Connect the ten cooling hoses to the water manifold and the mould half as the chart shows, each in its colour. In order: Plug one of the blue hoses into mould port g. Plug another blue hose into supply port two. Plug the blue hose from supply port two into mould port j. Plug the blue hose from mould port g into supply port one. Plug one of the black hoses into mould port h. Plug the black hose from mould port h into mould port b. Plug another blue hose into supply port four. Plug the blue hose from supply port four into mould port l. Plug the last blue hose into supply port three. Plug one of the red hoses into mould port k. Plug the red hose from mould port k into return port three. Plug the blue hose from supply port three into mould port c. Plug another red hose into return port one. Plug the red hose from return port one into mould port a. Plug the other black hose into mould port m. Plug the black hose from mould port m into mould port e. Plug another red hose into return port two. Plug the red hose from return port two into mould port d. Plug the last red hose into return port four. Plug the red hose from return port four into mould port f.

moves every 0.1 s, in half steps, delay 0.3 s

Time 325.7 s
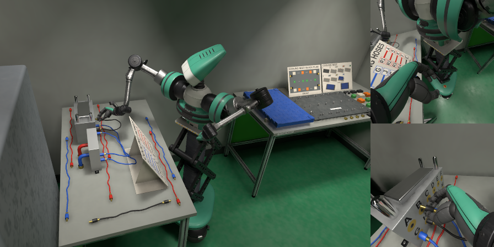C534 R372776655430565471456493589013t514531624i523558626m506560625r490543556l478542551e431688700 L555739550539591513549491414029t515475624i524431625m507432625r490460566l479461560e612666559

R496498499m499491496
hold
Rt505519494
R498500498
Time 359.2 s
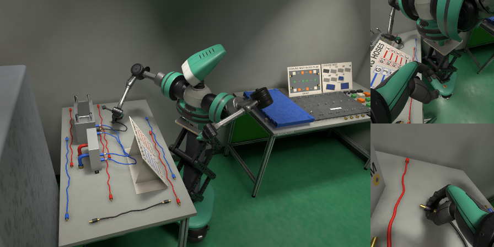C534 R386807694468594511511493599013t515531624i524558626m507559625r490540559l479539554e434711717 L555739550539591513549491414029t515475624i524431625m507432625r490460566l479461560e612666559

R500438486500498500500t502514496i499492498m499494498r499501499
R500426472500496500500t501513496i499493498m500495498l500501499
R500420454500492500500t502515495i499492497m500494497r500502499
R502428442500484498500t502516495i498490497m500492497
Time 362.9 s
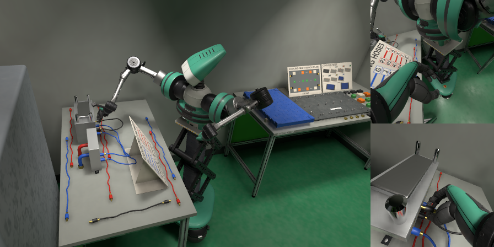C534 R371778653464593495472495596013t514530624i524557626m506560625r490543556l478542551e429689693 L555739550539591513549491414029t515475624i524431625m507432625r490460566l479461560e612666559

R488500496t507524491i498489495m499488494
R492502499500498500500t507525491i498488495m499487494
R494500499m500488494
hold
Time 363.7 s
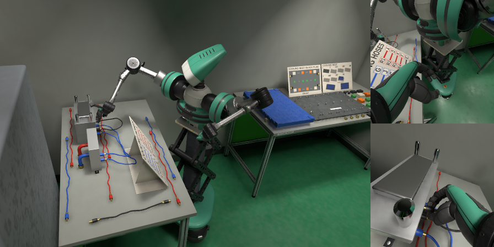C534 R370778653464593496475495597012t513531624i523557625m506560625r490543556l478542551e428689691 L555739550539591513549491414029t515475624i524431625m507432625r490460566l479461560e612666559

R504502503496506501500i500501500m500501500
R508504503492514503500t500499500i500502500m500502500
R512504504489522505500t500499500i500502500m500502500
R517502506487528506500t500498500i500503500m500502500
R517502506487530508500t501496500i500507500m500504500r500498503l501498502
R517502506487528508500t502498500r500499503l500499503
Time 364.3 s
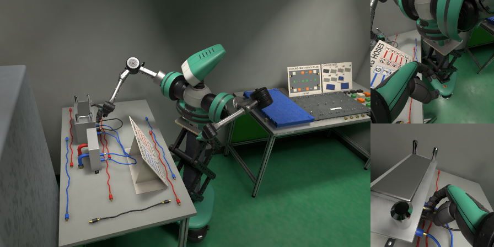C534 R371779653462593495481498598017t513528624i524559626m506562625r490543556l478542551e428690692 L554739550539591513549491414029t515475624i524431625m507432625r490460566l479461560e612666559

R518504504487528508500t502501500r500498506l501498505
R518504504487528508500l500499503
R514502504489522509500
R510502503493516505500r500500502l500500502
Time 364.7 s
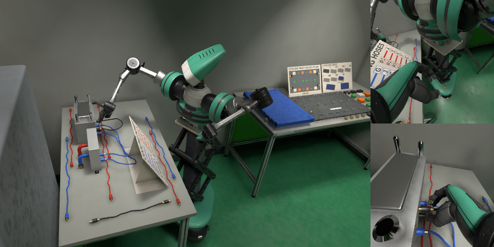C534 R374779654456590494502507600025t514525624i524566626m506566625r490542559l478541553e428691694 L554739550539591513549491414029t515475624i524431625m507432625r490460566l479461560e612666559

R506500503497510504500r500500502
R502500500r500500502
R500500500500500500500r500500502l501500501
Rl501500501
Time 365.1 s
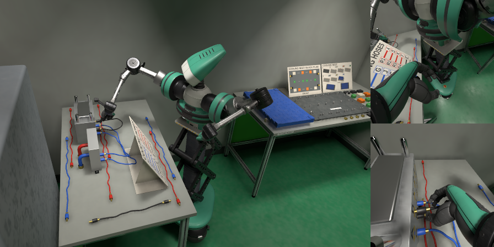C534 R376780655451587495516514598024t515527624i524566626m506566625r490541563l478540557e428692694 L554739550539591513549491414029t515475624i524431625m507432625r490460566l479461560e612666559

Rt500503500i500496500m500497500l501499502
Rt500505500i500494500m500495500r500499501
Ri500494500m500495500
Rt500504500i500494500m500495500
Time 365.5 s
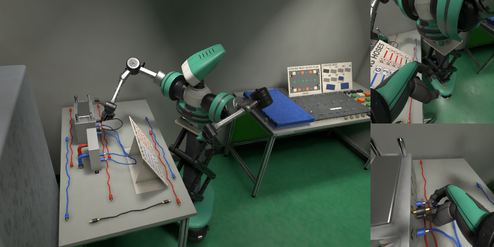C534 R376780655451587496517514598022t515528624i524566626m506565625r490541565l479540559e428692694 L554739550539591513549491414029t515475624i524431625m507432625r490460566l479461560e612666559

Rt500504500i500494500m500495500
Rt500499500i500494500m500494500
Ri500493500m500494500
Ri500493499m500493499
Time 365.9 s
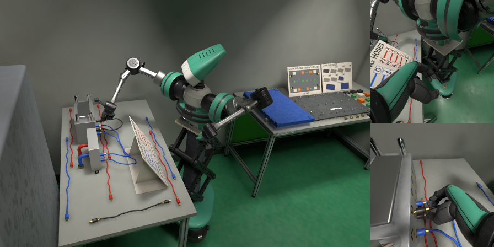C534 R376780655451587495516514598011t515532625i524558626m506560626r490540566l479539560e428692694 L554739550539591513549491414029t515475624i524431625m507432625r490460566l479461560e612666559

Ri500492498m500493499
Ri500497499m500493499
Rm500494500
Rt501507499i499498499m500498498
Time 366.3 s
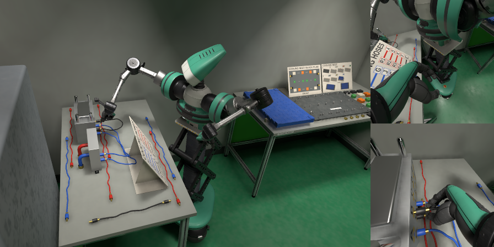C534 R377780655451587495516514598007t514529625i525550626m507553626r490540566l479539560e428692694 L554739550539591513549491414029t515475624i524431625m507432625r490460566l479461560e612666559

Rt502513497i498495498m499496497r500501498l500501498
Rt502515496i498494498m499495496r500500497l501500497
Rt502511497i498495498m499495497r500500497l501500497
Rr500500497l501500497
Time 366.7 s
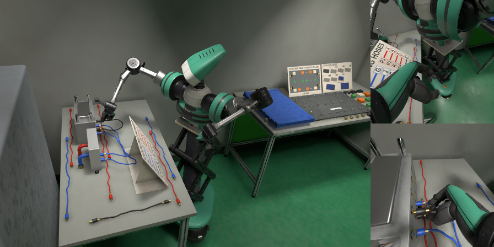C534 R377779655451587495516515598006t514530625i524550625m507551626r490540566l479539559e428692694 L554739550539591513549491414029t515475624i524431625m507432625r490460566l479461560e612666559

Rt502511498i498494498r500500497
Rr500500497l500500498
R498500500t503512497m500495498r500500497l500500498
R493500495m500494498l500500498
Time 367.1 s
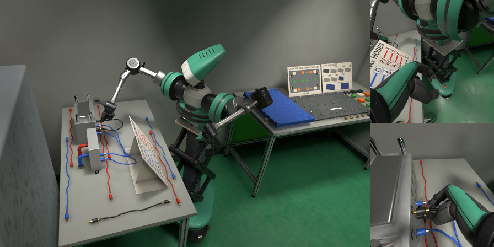C534 R376780655451587495516514598005t513531625i524550626m506551625r490540561l479539555e428692694 L554739550539591513549491414029t515475624i524431625m507432625r490460566l479461560e612666559

R485498490t503513496i498493497r500501497l500501498
R482498487t503514496m499493496l500501498
R480500487t504515496i497492497m499492496
R479502489t505515496i497491497r500501499l500501499
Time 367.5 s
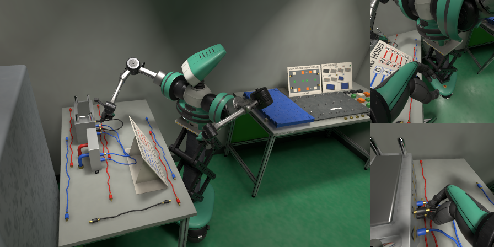C534 R376780654451587496517514598004t512532624i524550626m507551626r490540559l479540553e428691693 L555739550539591513549491414029t515475624i524431625m507432625r490460566l479461560e612666559

R477502489t505515496i497490496m499491496
R479498489r500501499l500501499
R482496487r500501499
R487496490
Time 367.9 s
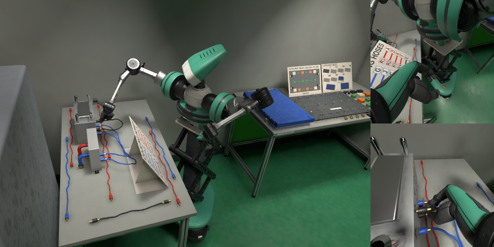C534 R375780654451587496517514598002t511534624i525551626m507552626r490541557l478541551e428691691 L555739550539591513549491413029t515475624i524431625m507432625r490460566l479461560e612666559

R487494494
R484496496
R484500496
hold
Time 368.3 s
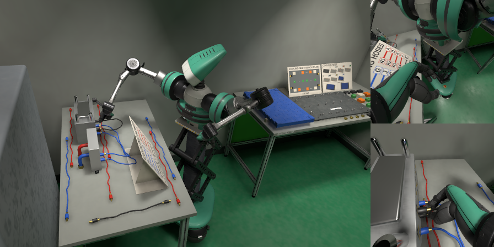C534 R374779654451587496517514598002t511534624i525550625m506551626r490542556l478542551e428691691 L555739550539591513549491414029t515475624i524431625m507432625r490460566l479461560e612666559

R485500490
hold
hold
hold
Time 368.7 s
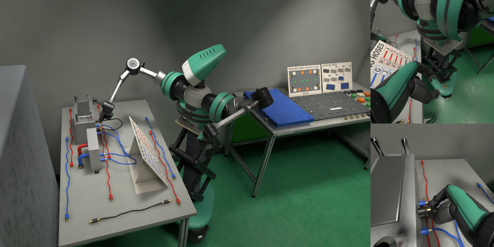C534 R374779654451587496517514598002t511533624i525549625m506551626r490542556l478542551e428691691 L555739550539591513549491414029t515475624i524431625m507432625r490460566l479461560e612666559

R493500495
R500500498e500506512
R506500501
R508500501
R508498501
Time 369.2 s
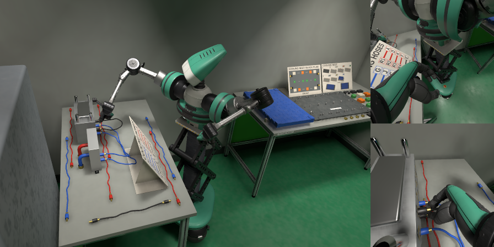C534 R374779654451587496517514598002t511533624i525549625m506551626r490542556l478542551e428692692 L555739550539591513549491414029t515475624i524431625m507432625r490460566l479461560e612666559

hold
hold
Rt505517495i496491497m499491496r499501500
hold
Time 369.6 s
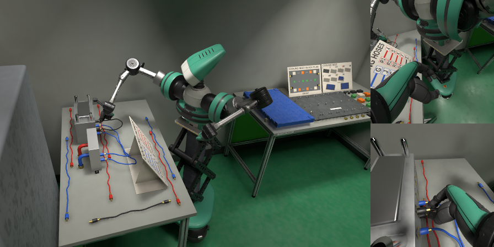C534 R374779654450587495516515598002t511533624i525549625m506550626r490542556l478542551e428692694 L554739550539591513549491414029t515475624i524431625m507432625r490460566l479461560e612666559

Rt505511497i498498499m500498497r500500502l500499501
Rt504501499i500509501m500509499r500499504l501498506
Rt503494500i500516501m500517499r500498508l501498505
Rt502492500i500517500m499516499l501499507
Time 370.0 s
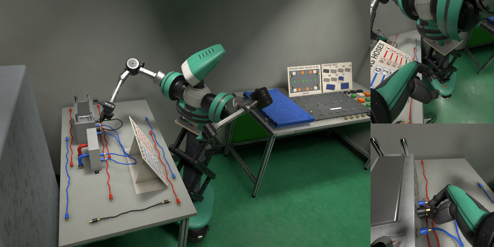C534 R375779654450587495516515598002t512532624i525549625m506550626r490543556l478542551e428692694 L554739550539591513549491414029t515475624i524431625m507432625r490460566l479461560e612666559

Rt501492500i499512499m500511500
Rt501497500m500504500r500500502l500500502
Rt500499500r500500502l500500501
R500494500m500499500
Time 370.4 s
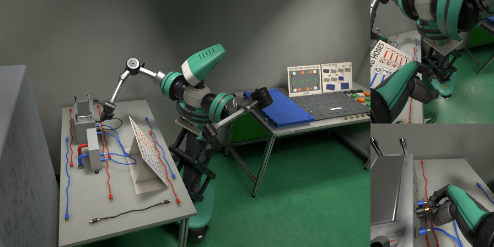C534 R375779654451587495517514598024t515527624i525566626m506567625r490541564l479539558e428692694 L555739550539591513549491414029t515475624i524431625m507432625r490460566l479461560e612666559

R510462503
R519428507t500501500i500499500
R518406504
R508410503
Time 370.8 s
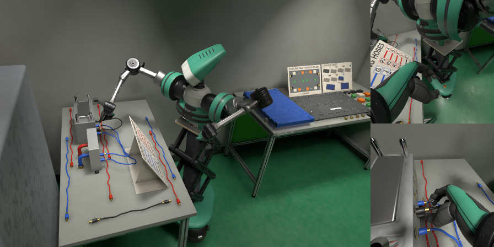C534 R375778654451587496516514598029t515525624i524569625m506569625r490541566l478539560e429691696 L554739550539591513549491414029t515475624i524431625m507432625r490460566l479461560e612666559

R502442500
R500478500
hold
hold
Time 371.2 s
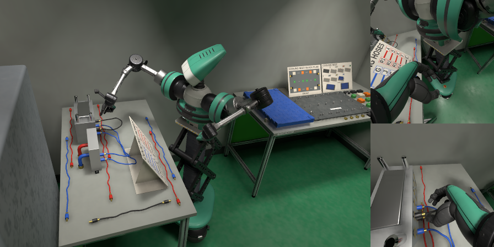C534 R378760655450587495516515598027t515525624i524568625m506568625r490541566l478539560e432687702 L555739550539591513549491414029t515475624i524431625m507432625r490460566l479461560e612666559

hold
B499506495
B499516487
B498527478
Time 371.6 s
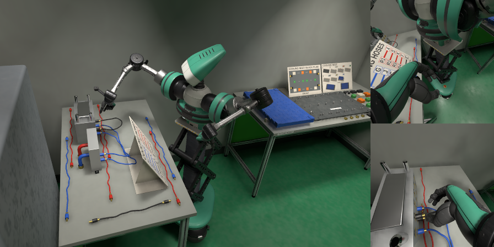C534 R378759655451587496516514598027t515525624i524568625m506568625r490541566l478539560e432687702 L554739550539591513549491414029t515475624i524431625m507432625r490460566l479461560e612666559

B498537471
R507494493 B497545465
B498550461
B498552459
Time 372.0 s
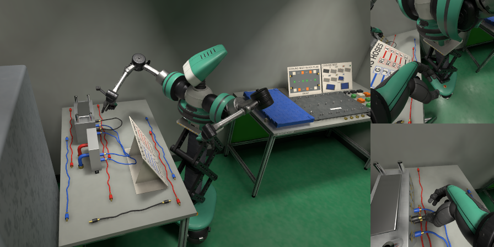C534 R386760659451587498522514596027t515525624i524568625m506568625r490541566l478539560e444687702 L556739544540591510544491411029t515475624i524431625m507432625r490460566l479461560e615666549

B498551459
B497547462
B498541467
B498532474
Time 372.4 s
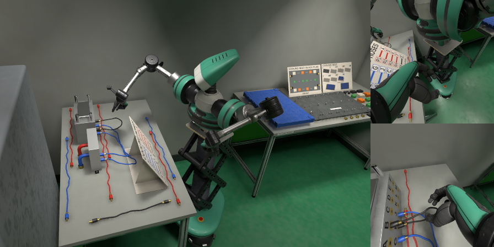C534 R403759662450587503531514594027t515525624i524568625m506568625r490541566l478539560e467687699 L561739530541591507535491407029t515475624i524431625m507432625r490460566l479461560e619666528

B498521483
B499510493
hold
hold
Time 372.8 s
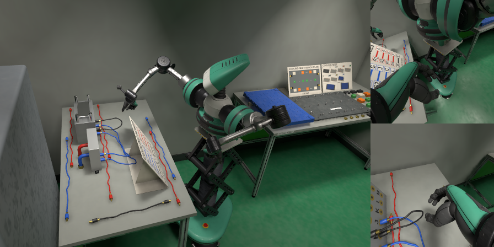C534 R419759663451587508540514591027t515525624i524568625m506568625r490541566l478539560e482687696 L564739518541591503527491404029t515475624i524431625m507432625r490460566l479461560e621666514

hold
hold
hold
R502490500500490500500
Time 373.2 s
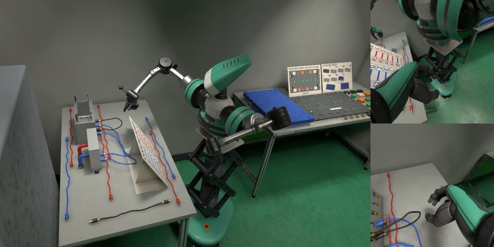C534 R418760665451587508540514590027t515525624i524568625m506568625r490541566l478539560e482687696 L563739519541591503526491404029t515475624i524431625m507432625r490460566l479461560e621666513

R499482506498480498500
R499474510496470498500
R503470508496466498500
R512470497496462498500
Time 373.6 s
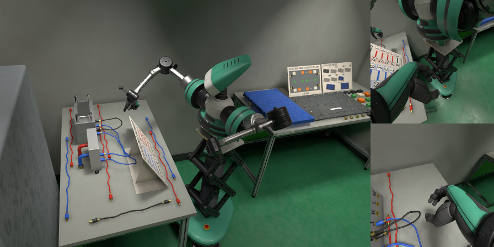C534 R418758664451587506536514592027t515525624i524568625m506568625r490541566l478539560e484688699 L563739518541591503527491404029t515475624i524431625m507432625r490460566l479461560e621666513

R520474484494462499500
R530482466490462497500
R539490453486464498500
R548494444483466496500
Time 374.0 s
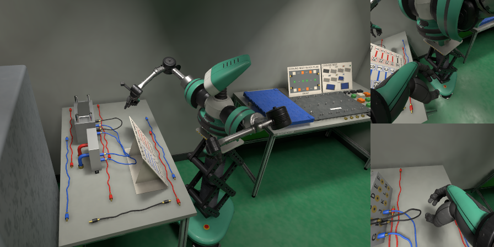C534 R420752664452587490512517598027t515525624i524568625m506568625r490541566l478539560e491694709 L563739518541591503527491404029t515475624i524431625m507432625r490460566l479461560e621666513

R555498437481466494500
R557500433481466494500
R557500433481466492500
R557500431481466490500
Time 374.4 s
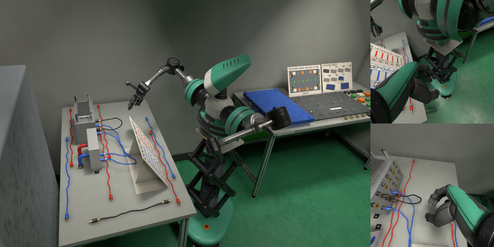C534 R430750651460586467485529594027t515525624i524568625m506568625r490541566l478539560e497693714 L563739518541591503527491404029t515475624i524431625m507432625r490460566l479461560e621666513

R555500431481466490500
R555500431483466490500
R555500431483466488500
R554500429485466488500
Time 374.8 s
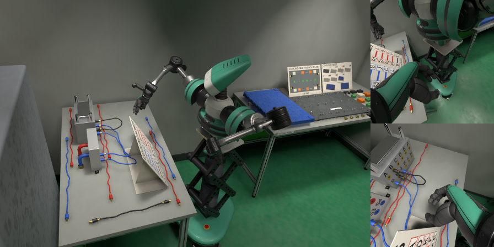C534 R441750638473583451467540585027t515525624i524568625m506568625r490541566l478539560e500693715 L563739518541591503527491404029t515475624i524431625m507432625r490460566l479461560e621666513

R554500430487466487500
R553502432491466491500
R549500436495468494500e444634470
R551500434500468496500e435662437
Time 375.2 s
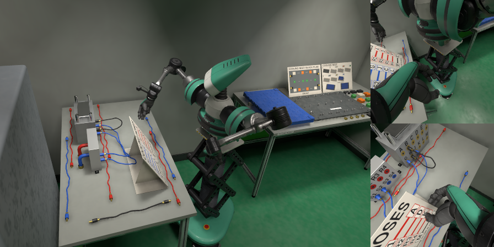C534 R453750623493578438452552570027t515525624i524568625m506568625r490541566l478539560e496700715 L563739518541591503527491404029t515475624i524431625m507432625r490460566l479461560e621666513

R556498425502466502500
R559498419507464507500e438594396
R563498418509464511500e442542398
R564496420510464513500e447504401
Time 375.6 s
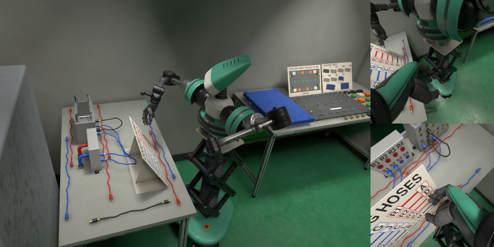C534 R464750610511576436439556556027t515525624i524568625m506568625r490541566l478539560e484728703 L563739518541591503526491404029t515475624i524431625m507432625r490460566l479461560e621666513

R562498425510464513500e453486405
R560498425510464513500e457472406
R562500425508464513500e465460403
R562500423506464515500e471452405
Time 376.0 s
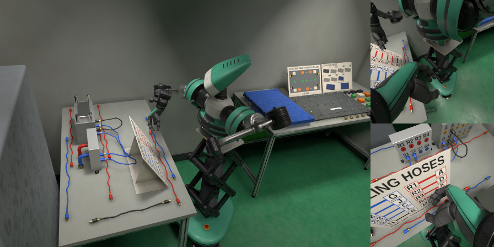C534 R477750593520581446422547542027t515525624i524568625m506568625r490541566l478539560e472732683 L563739518541591503526491404029t515475624i524431625m507432625r490460566l479461560e621666513

R562498423506464515500e478442408
R560504427506464513500e486440413
R557518433504464514500e495460422
R546540445501464510500
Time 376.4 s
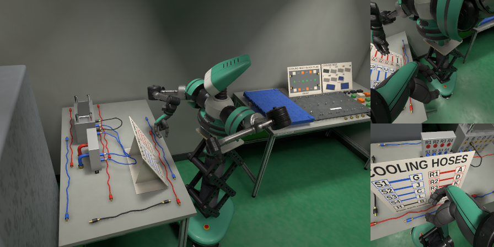C534 R490751578524587457410536523027t515525624i524568625m506568625r490541566l478539560e465723663 L563739518541591503526491404029t515475624i524431625m507432625r490460566l479461560e621666513

R534566458501464506500
R521592475500466502500
R509608489500468500500
R500614498500472498500
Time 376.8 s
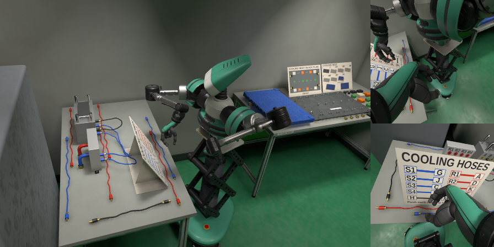C534 R500756564526590466404527500027t515525624i524568625m506568625r490541566l478539560e465720650 L563739518541591503526491404029t515475624i524431625m507432625r490460566l479461560e621666513

R498614500502474498500
R500604502502476498500
R498582502500480498500
R498554502500488498500
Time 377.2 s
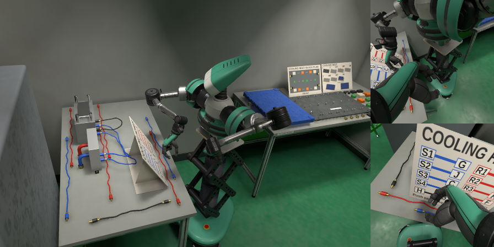C534 R502778562532591474406527479027t515525624i524568625m506568625r490541566l478539560e466729653 L563739518541591503527491404029t515475624i524431625m507432625r490460566l479461560e621666513

R500526502
hold
R500500502498500500500
hold
